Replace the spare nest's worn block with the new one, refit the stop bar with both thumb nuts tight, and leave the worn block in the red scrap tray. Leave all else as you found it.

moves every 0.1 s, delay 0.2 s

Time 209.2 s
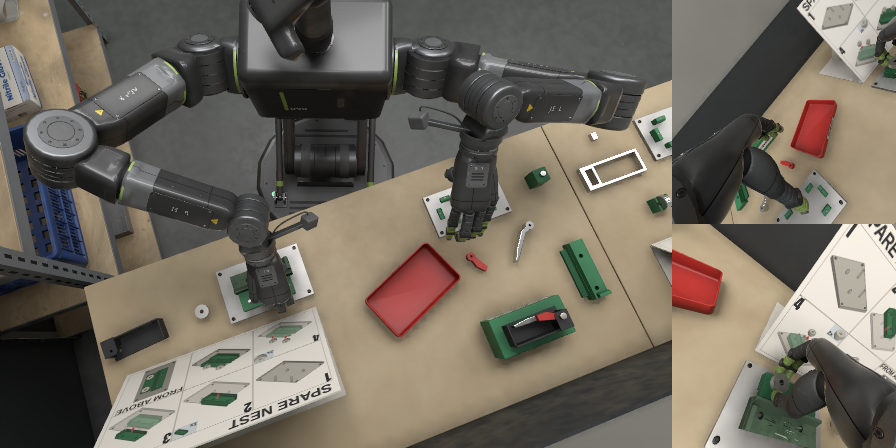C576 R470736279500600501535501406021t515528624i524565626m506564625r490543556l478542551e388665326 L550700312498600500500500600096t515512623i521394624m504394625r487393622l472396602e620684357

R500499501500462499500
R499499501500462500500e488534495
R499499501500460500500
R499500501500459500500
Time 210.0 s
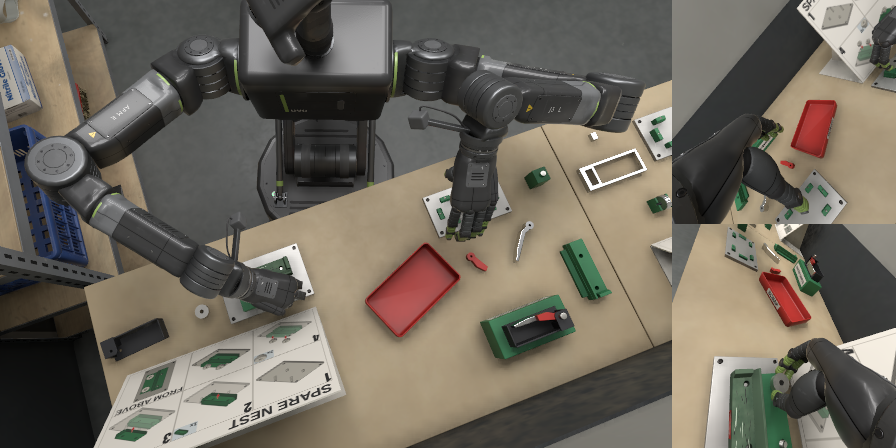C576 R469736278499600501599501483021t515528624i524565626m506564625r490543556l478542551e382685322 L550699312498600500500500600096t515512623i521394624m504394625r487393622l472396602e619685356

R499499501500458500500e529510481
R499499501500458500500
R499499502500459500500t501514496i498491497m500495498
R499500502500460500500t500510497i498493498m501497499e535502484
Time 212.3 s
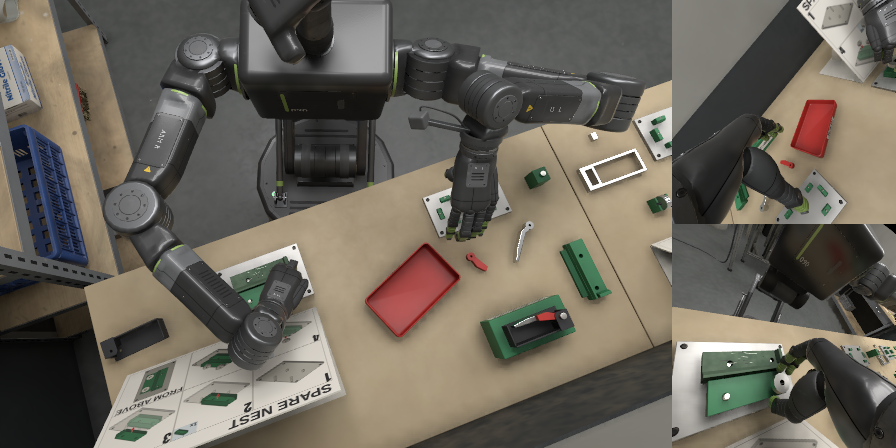C576 R469735277500600500532500595040t515519624i524572625m506576625r490541561l479539555e411691306 L550700312498600500500500600096t515512623i521394624m504394625r487393622l472396602e619684356

Rr500500502l500500502
R499499501500505500500
R499498501500513500500r500500502e490497504
R499498501500527500500i500501500r500499502l501500501
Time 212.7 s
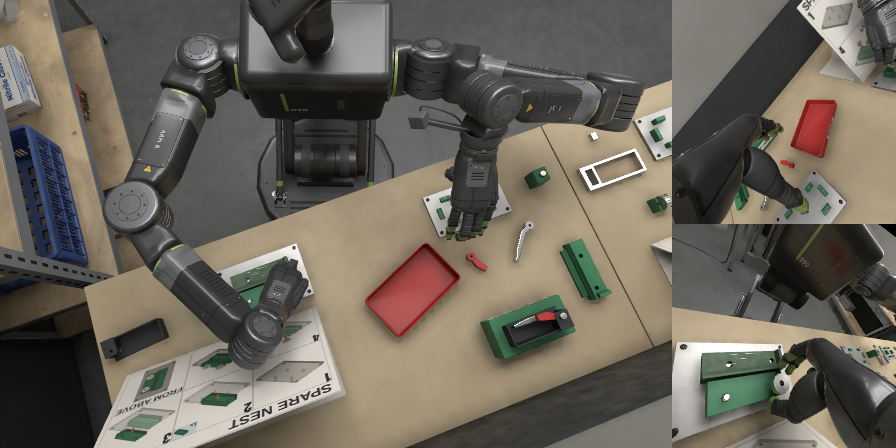C576 R469735277500600500533500595043t515518624i524577625m506575625r490541564l478539558e411691306 L550700312498600500500500600096t515512623i521394624m504394625r487393622l472396602e619684356

R499498501500541500500i500499500e465496513
R498499501500548500500i500497500
R498498501500551500500i500497500
R499499501499551500500e459490524
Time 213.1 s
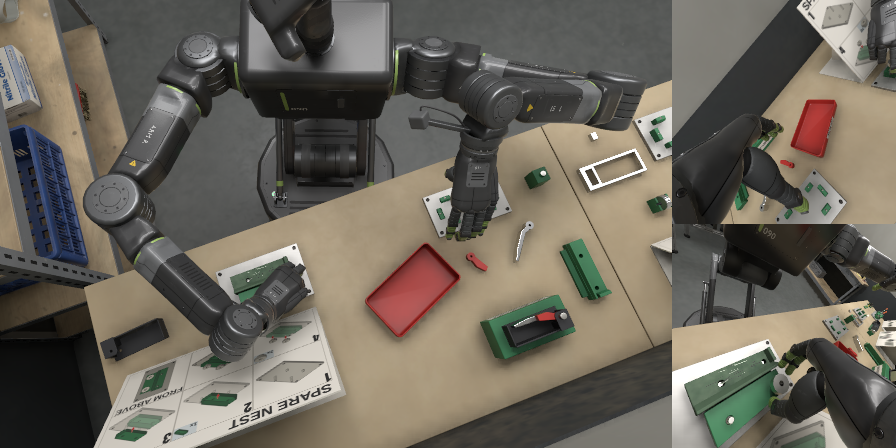C576 R469735278499600500575500566043t515518624i524577626m506575625r490540566l479539559e398690311 L550700312498600500500500600096t515512623i521394624m504394625r487393622l472396602e620684357

R500499501499551499500i500499500
R500498501499550499500e471478525
R500498501500550499500
R500497501499546499500e490464521
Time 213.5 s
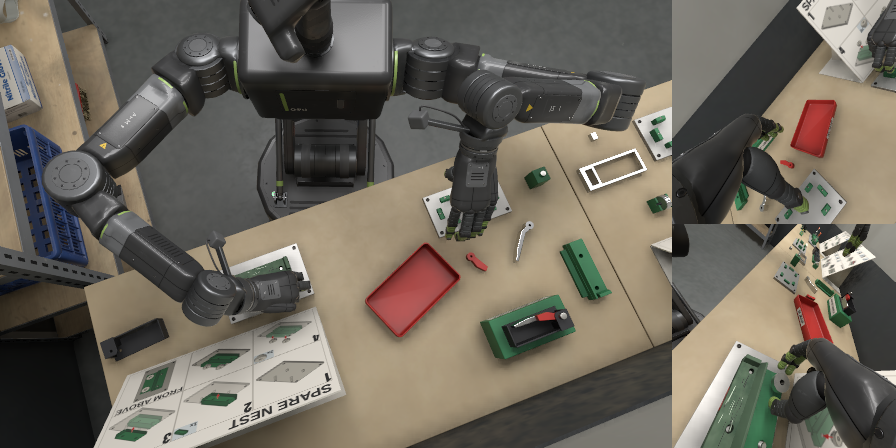C576 R469735278499600501600501501042t515518624i524575626m506575625r490540566l479539560e384685321 L550700312498600500500500600096t515512623i521394624m504394625r487393622l472396602e620684357

R500499501499541499500
R500498501499538499500e507459513
R500499501500536500500
R500498502500535500500e513477503
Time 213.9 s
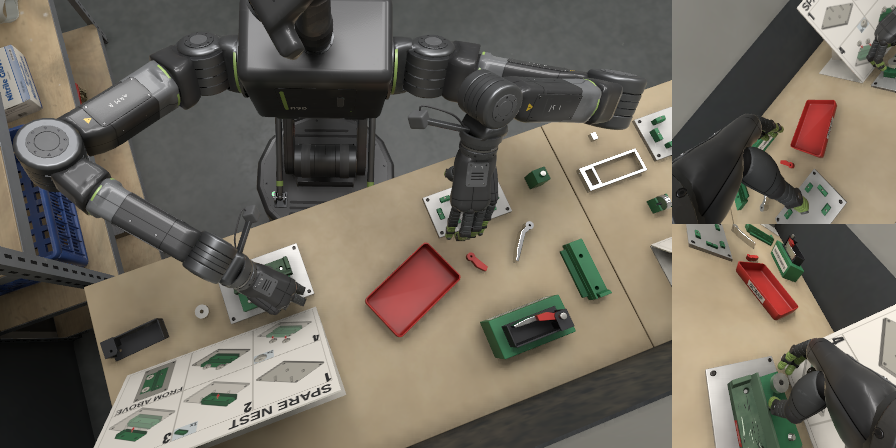C576 R469735279500600500587500450042t515518624i524575626m506575625r490540566l479539560e381674326 L550700312498600500500500600096t515512623i521394624m504394625r487393622l472396602e620684357

R500499502500536500500e508498495
R499499501500541500500e511505489
R499498500500548500500
R500498500500551500500
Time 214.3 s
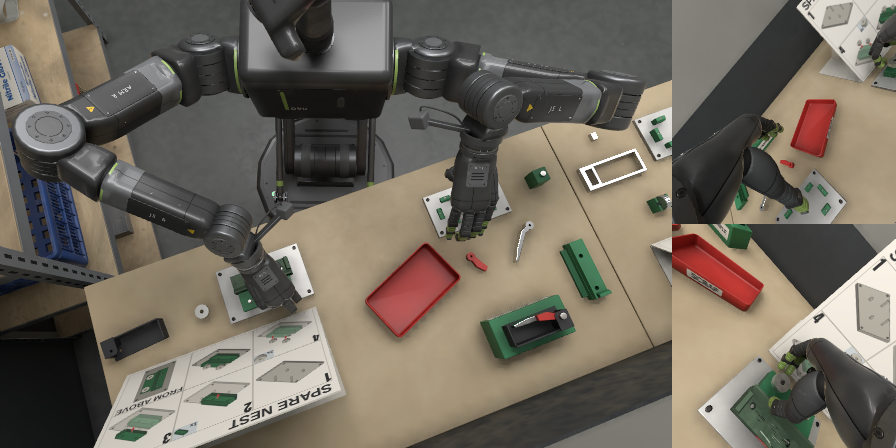C576 R470735279500600501552501415042t515518624i524575626m506575625r490540566l479539560e386665328 L550700312498600500500500600096t515512623i521394624m504394625r487393622l472396602e620684357

R501497500499552500500e545482484
R500498500500551500500
R499499501500552501500e550488486
R499500501501552501500
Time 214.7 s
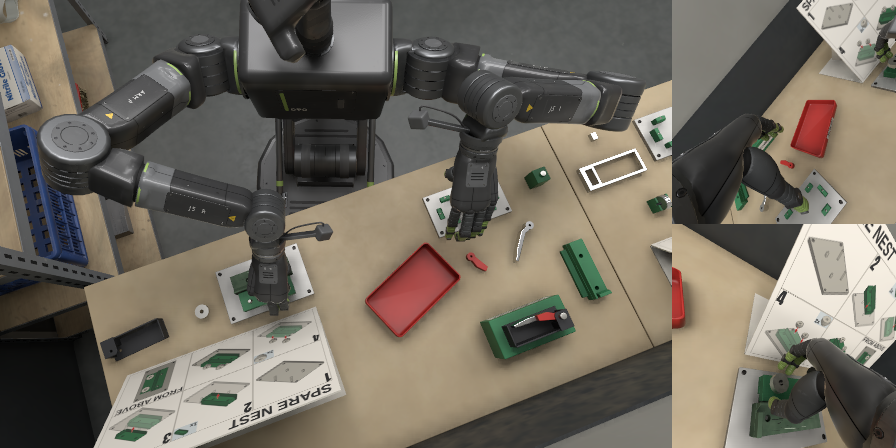C576 R470735279501600500485500401042t515518624i524575626m506575625r490540566l479539560e398662322 L550700312498600500500500600096t515512623i521394624m504394625r487393622l472396602e619684356

R499499501500551501500
R500499502501551500500e542503489
R499499502501551500500
R499499501501551501500e536504493
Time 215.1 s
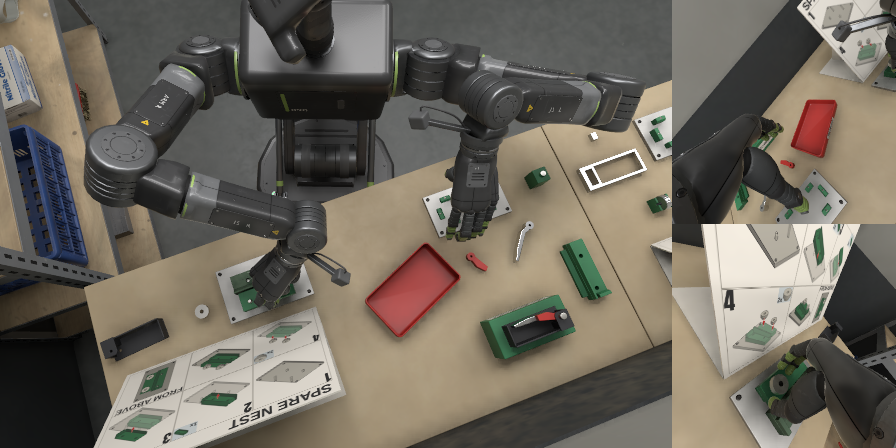C576 R471735278501600500418501443042t515518624i524575626m506575625r490540566l479539560e420659315 L550700312498600500500500600096t515512623i521394624m504394625r487393622l472396602e619684356

R499500501500549501500
R500500501500540500500
R500503502500528500500
R499501501500514500500
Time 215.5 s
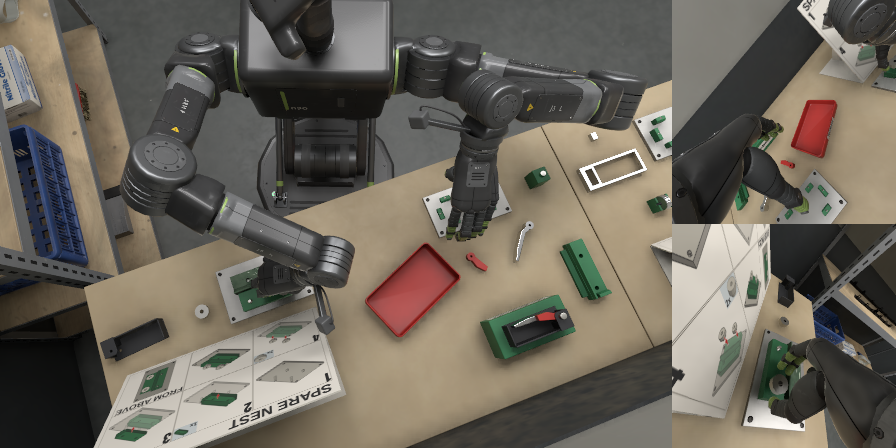C576 R470735277500600500400500500042t515518624i524575626m506575625r490540566l479539560e430661313 L550700312498600500500500600096t515512623i521394624m504394625r487393622l472396602e619683357

hold
hold
Rt500502500i500497500m500498500
Rt500504500i500494500m500495500
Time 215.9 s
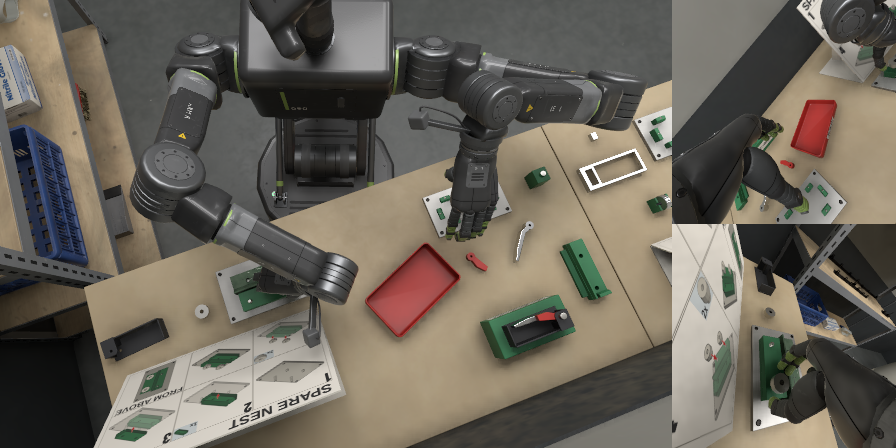C576 R470736277500600500402500519042t515518624i524575626m506574625r490540566l479539560e432664311 L550700312498600500500500600096t515512623i521394624m504394625r487393622l472396602e620684357

Rt500504500
Rt500504500i500494500m500495500
Rt500504500i500494500m500495500
Ri500494500m500495500
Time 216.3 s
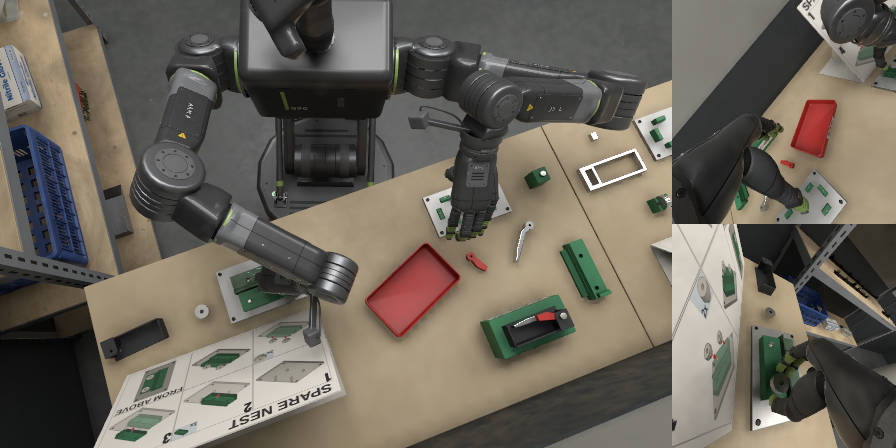C576 R470736277500600500402500518033t515522624i524570626m506570625r490540566l479539560e432664311 L550700312498600500500500600096t515512623i521394624m504394625r487393622l472396602e620684357

Rt500504500i500499500m500495500
Rt500504500m500498500
Rt500504500m500501500
Rt500504499i499494499m500497499r500500499
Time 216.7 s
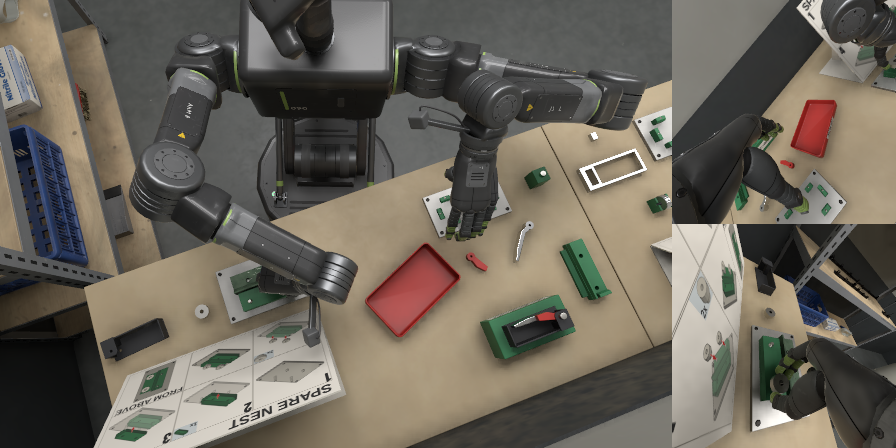C576 R470736277500600500402500518025t515526624i524567626m506566626r490540566l479539560e432664311 L550700312498600500500500600096t515512623i521394624m504394625r487393622l472396602e620684357

Rt501510497i499490497m500493497r500500497l500500498
Rt501512496i499489497m500491496
Rt501514496m500491497r500500497l501500497
Rt501512497i499492498m500493498r500500497
Rt501510498i499493498m500495498r500500497l501500497
Rt501511497i498492498m500494498r500500497
Rt501513496i498491497m500493497r500500497l500500498
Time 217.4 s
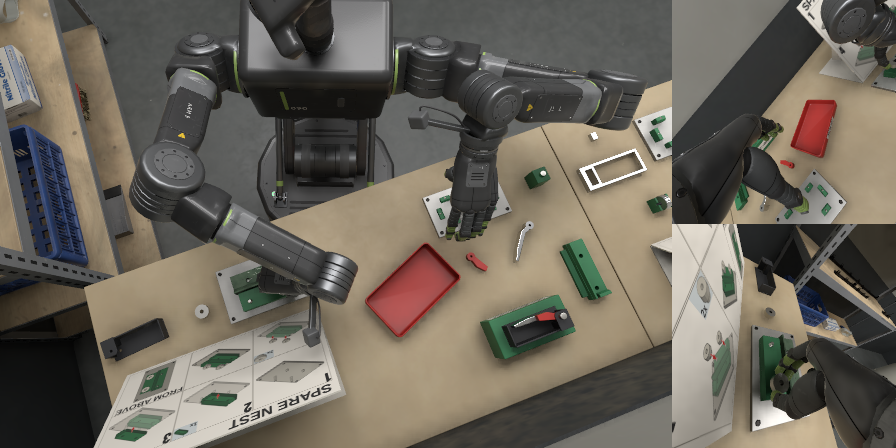C576 R470736277500600500402500518022t515527624i525565626m506564625r490540562l480539556e432664311 L550700312498600500500500600096t515512623i521394624m504394625r487393622l472396602e620684357

Rt501515496i498490497m499492497r500501497l500500498
R500498501500497500500
R499498501500490500500l500501498
R499498501500479499500t501513497i498491498m500493498r499501499e495491505
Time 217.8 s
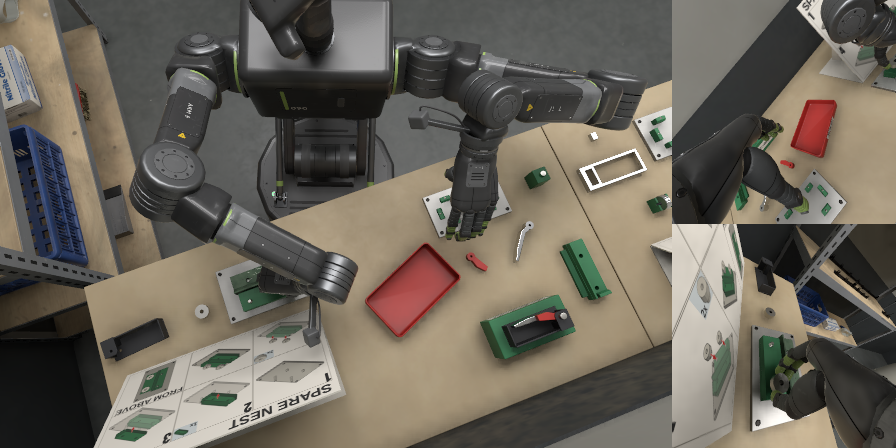C576 R470736277500600500402500518022t515528624i524564625m506564625r491540559l479539553e432664311 L550700312498600500500500600096t515512623i521394624m504394625r487393622l472396602e620684357

R499498501500469499500t501511497i499492498m501494498r499501499
R500498501500462500500t500510498l500501499
R500498501500460500500t500509498i499493498m500495498r500501499
R500499500499459499500t500511497i498492497m500494497e477490508
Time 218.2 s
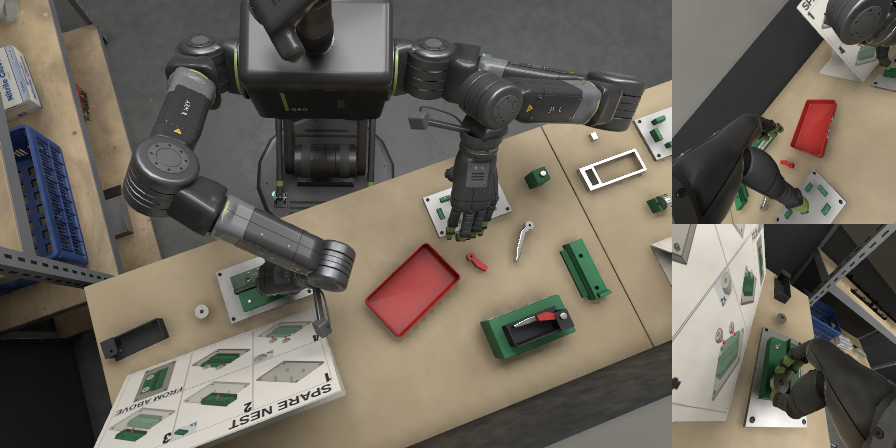C576 R470736278500600500400500492022t516528624i524564626m506564625r490541557l479540552e430661313 L550700312498600500500500600096t515512623i521394624m504394625r487393622l472396602e619684356

R500499501499460499500t500513496i498491497m500493497r500502499l500501500
R500499501500459500500t501515496m500492497
R500499501500459500500
R500499501500459500500e465500510
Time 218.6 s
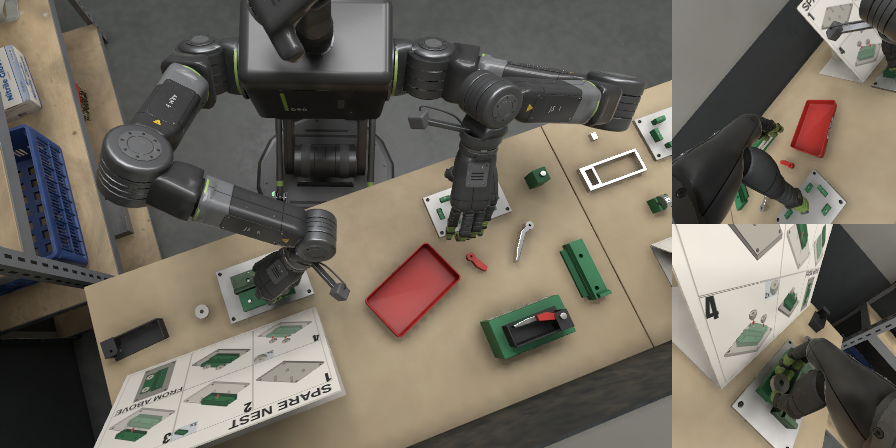C576 R470736278500600500420500440022t515527624i524564625m506564625r490542556l478541551e421658316 L550700312498600500500500600096t515512623i521394624m504394625r487393622l472396602e619684356

R499499501500460499500t501509498i499493498m500495498
R499499501500460499500
R500499501500459499500e461510511
R500499502500459500500
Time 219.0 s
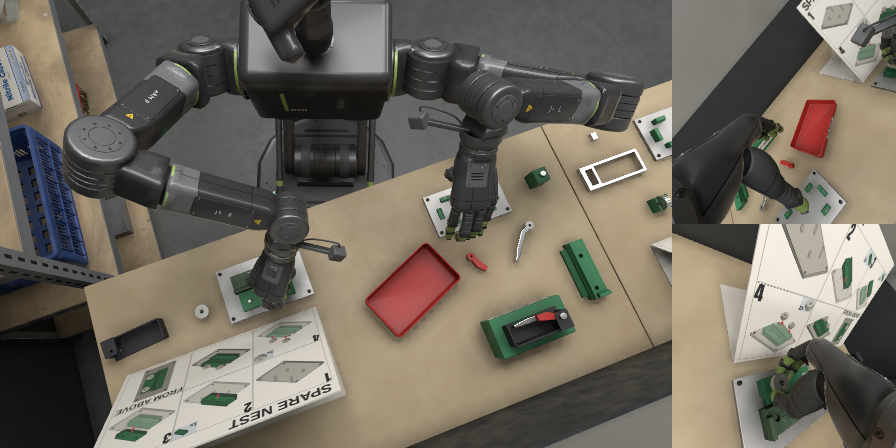C576 R470736278500600501472501404022t515527624i524564625m506564625r490543556l478542551e403659321 L550700312498600500500500600096t515512623i521394624m504394625r487393622l472396602e619685356

R499499502500459500500
R499499502500459499500t501511497m500494498e468515513
R499499502500459499500t501512497i498492498m500493498
R500499502500460499500t501514496i498491498m500492497
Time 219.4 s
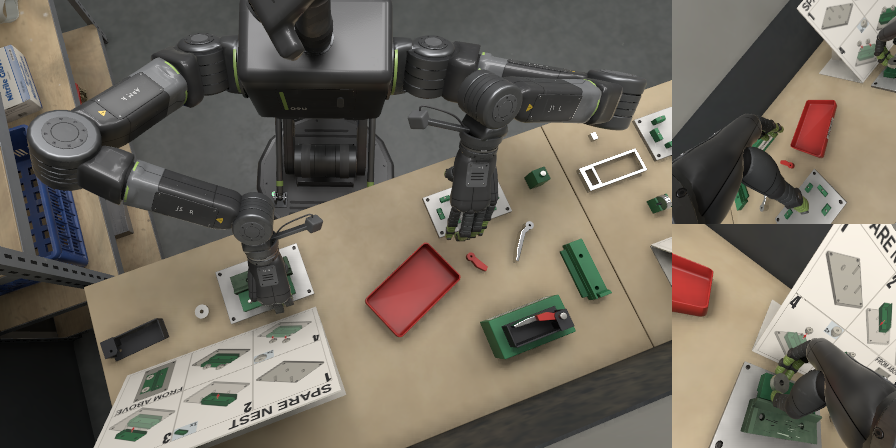C576 R470736279500600501522501402022t515527624i525564625m506564625r490543556l478542551e392663324 L550700312498600500500500600096t515512623i521394624m504394625r487393622l472396602e620684357

R500499502500462500500t501515496
R500499502500463500500e486531496
R499499501500461500500i498491497
R499499501500459499500t502513496i498492497m500493497
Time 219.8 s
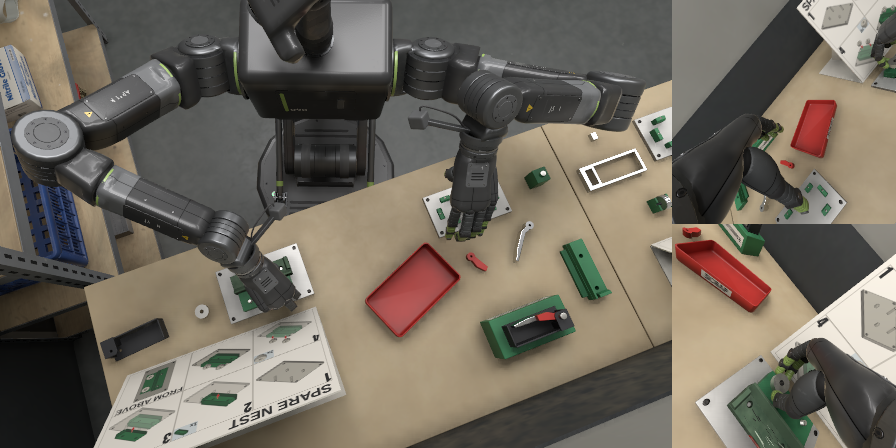C576 R469735279500600500570501429021t515528624i524564626m506564625r490543556l478542551e383669327 L550700312498600500500500600096t515512623i521394624m504394625r487393622l472396602e620684357

R499500501500459499500t502514496i498491497m500492497
R499499501500459500500t501515496
R499499501500458500500t500511497i499492498m501494498
R499500501500459500500t500509498i499493498m501495498e523515480
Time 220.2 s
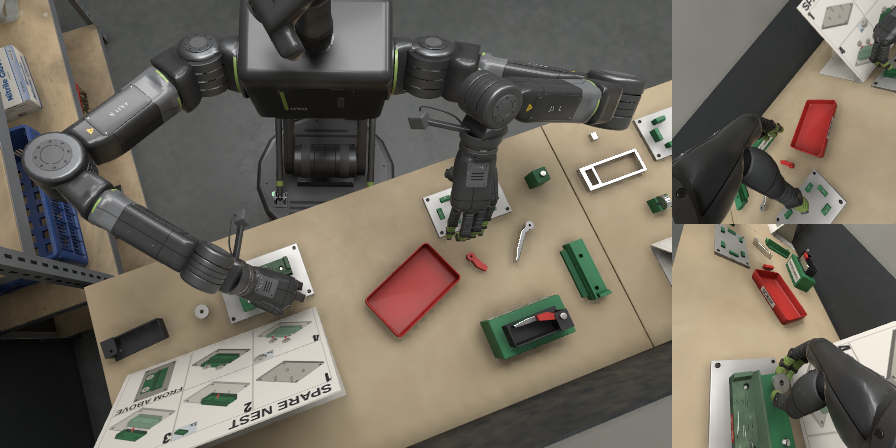C576 R469735278500600500597500476021t516528624i524564625m505564625r490543556l478542551e381683323 L550700312498600500500500600096t515512623i521394624m504394625r487393622l472396602e620684357

R499500502500459500500
R499500502500459500500t500510498
R499500501500459500500t501512497i498492498m500493498e534506481
R499500501499459500500t501514496m500493497
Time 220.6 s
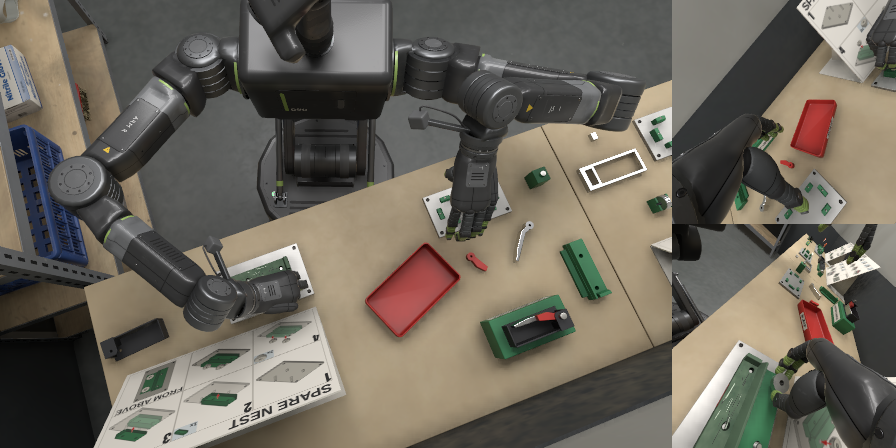C576 R469735278500600501595500533022t515527624i524564625m506564625r490543556l478542551e389690316 L550700312498600500500500600096t515512623i521394624m504394625r487393622l472396602e619685356

R498500501499459500500t501516495i498491497m500492497e538498485
R498500501500462501500
R498499501500469501500t501514496m500493497e529495491
R498499501500478500500t500510498i499494499m500495498
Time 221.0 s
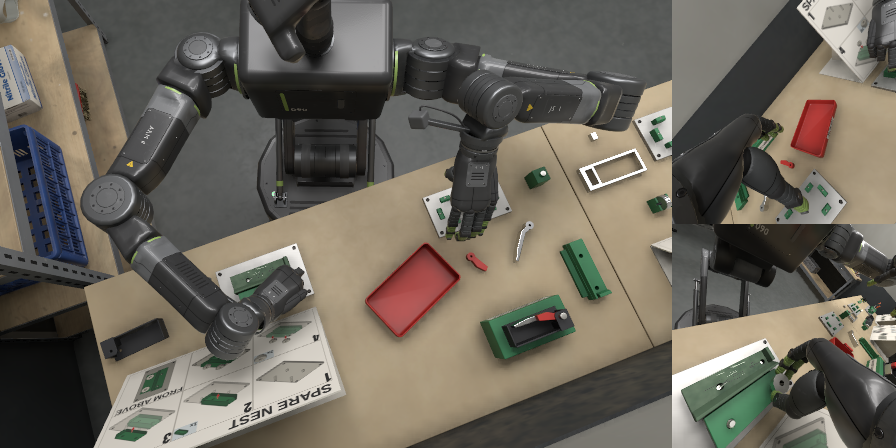C576 R469735278501600500556499583021t515528624i524564625m506564625r490543556l478542551e406692308 L550699312498600500500500600096t515512623i521394624m504394625r487393622l472396602e620684357

R498499500500489500500
hold
Ri499493498m500494498
Rt500512497i499492498m500493498
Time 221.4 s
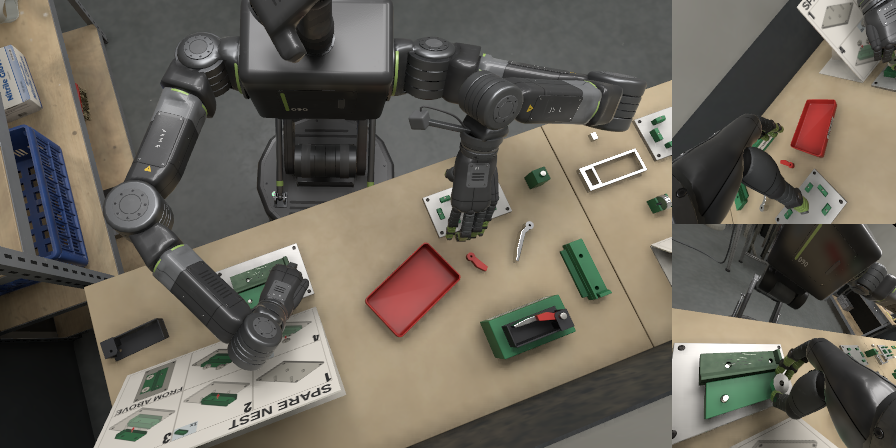C576 R469735277500600501532499595022t515527624i524564626m506564625r490543556l478542551e411691306 L550700312498600500500500600096t515512623i521394624m504394625r487393622l472396602e619684356

hold
R499500501499500500500t500506499i499497499m500497499
Rt500499500i500501500m500501500
Rt500499500i500501500
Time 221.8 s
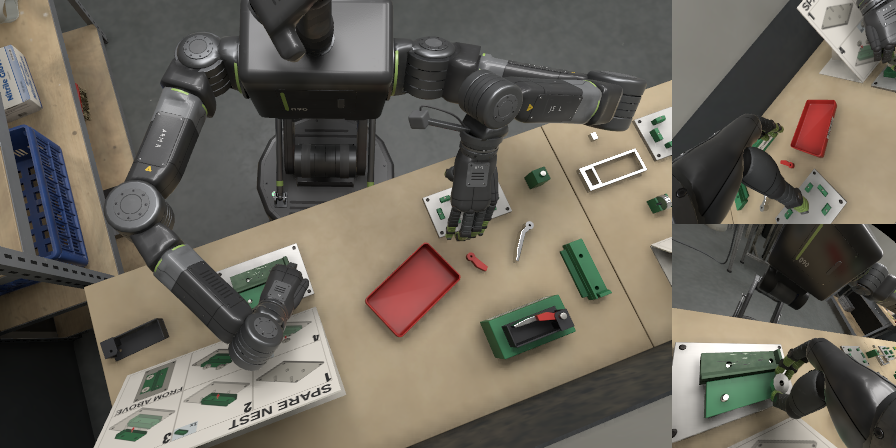C576 R469735277500600501532499595022t515527624i524564626m506564625r490543556l478542551e412691306 L550700312498600500500500600096t515512623i521394624m504394625r487393622l472396602e619684357

Rt500498500i500502500m500502500
Rt500498500i500502500m500502500
Rt500496500i499504500m500504500
Rt500493500i500510500m500508500r500498504l501498502
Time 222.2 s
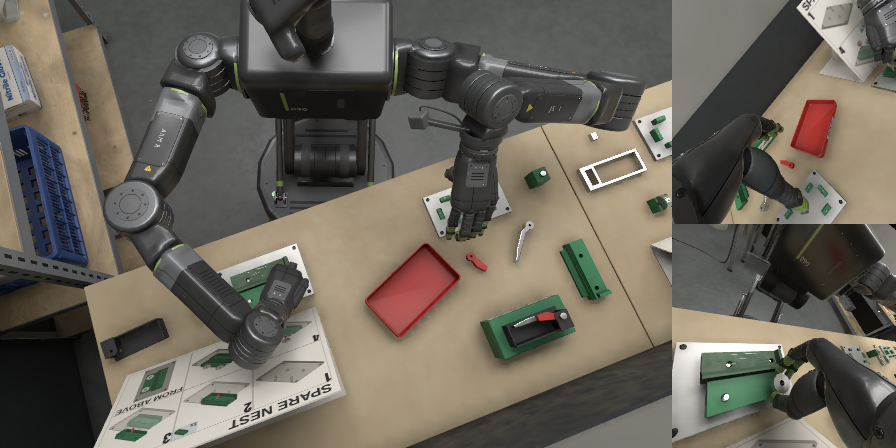C576 R469735277500600500532500595026t515525624i524566626m506566626r490543556l478542551e411691306 L550700312498600500500500600096t515512623i521394624m504394625r487393622l472396602e619684357

Rt500495500r500499503l501497503
Ri500510500r500498506l501498506
Ri500509500r500499504l500499505
R499499502i501510500r500500504
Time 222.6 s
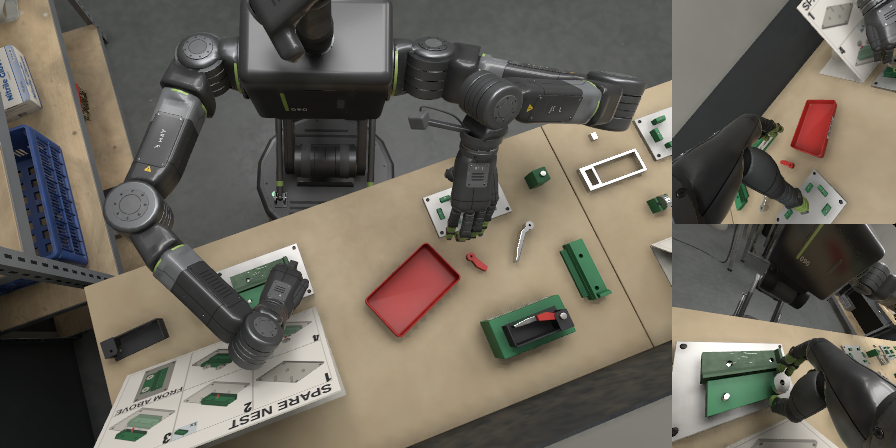C576 R469736277500600500532500595037t515520624i523570625m506574626r490542559l479540553e411691306 L550700312498600500500500600096t515512623i521394624m504394625r487393622l472396602e620684357

Rr500500502l500500502
R499499501500505500500i501505500r500500502l500500502
R499498500500513500500i500497500r500500502
R499497501500527500500i500495500r500500502e478498507
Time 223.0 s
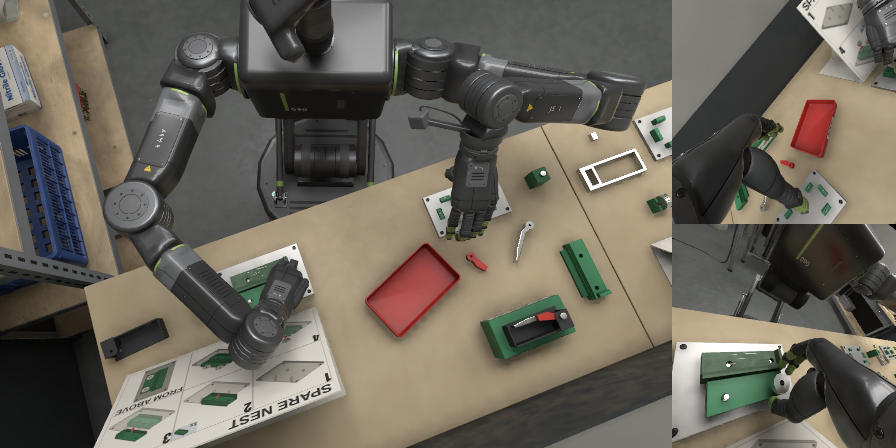C576 R469735277500600500532500595043t515519624i524579625m506575626r490541564l479539558e411691306 L550700312498600500500500600096t515512623i521394624m504394625r487393622l472396602e620684357

R499498501500540500500r500499501
R499498501500549500500e457495518
R499499501500551500500
R499498501500552499500e458490524
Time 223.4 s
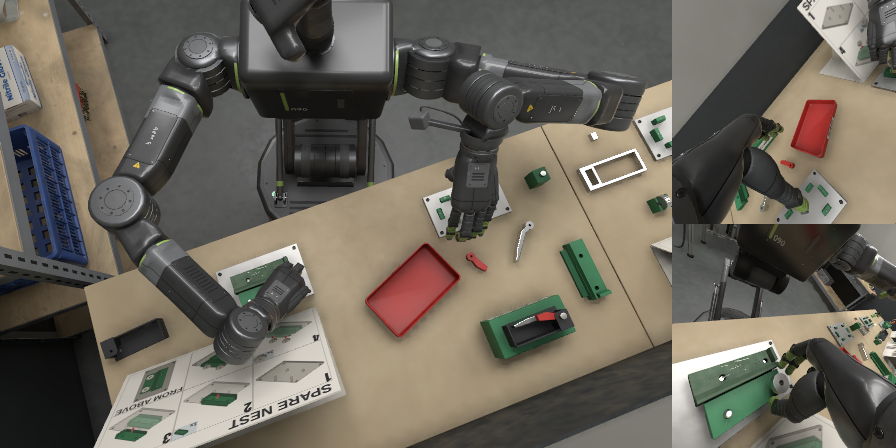C576 R469735277499600500562500578042t515519624i524576625m506575626r490541566l478539559e403691309 L550700312498600500500500600096t515512623i521394624m504394625r487393622l472396602e620684357

R499498502499551499500
R499498502499550499500
R500498502499549499500e479474523
R500498501500546499500e490462520 Le500498502
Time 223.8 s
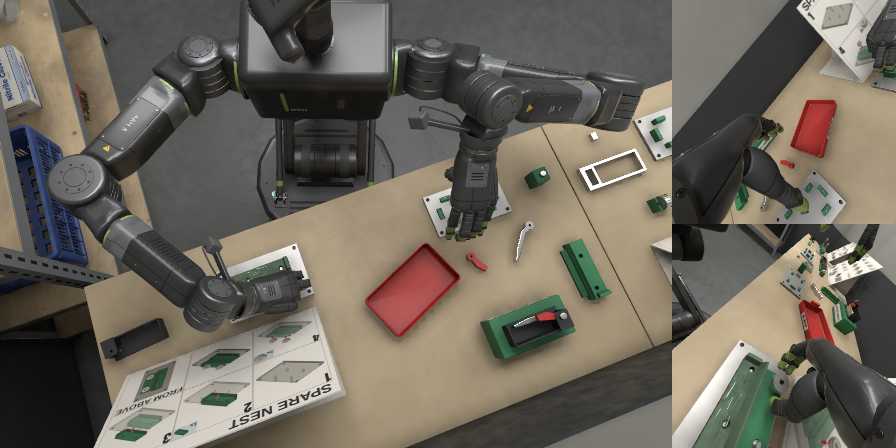C576 R469735278499600501598501518042t515519624i524576625m506575626r490540566l478539559e387687318 L550700312498600500500500600096t515512623i521394624m504394625r487393622l472396602e619684357

R500497501500541499500
R500500501500538500500
R500498500499536500500
R500499501500536500500e512477503
